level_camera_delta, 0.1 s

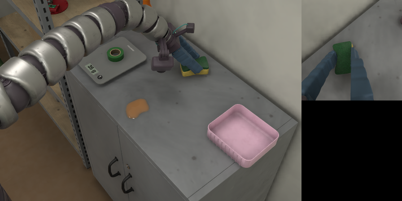R 135 937 961, 60 80 5, 8 0 -100, 46. Camera 969, -2 75 66, 100 3 0

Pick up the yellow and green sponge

R494483500500500500499
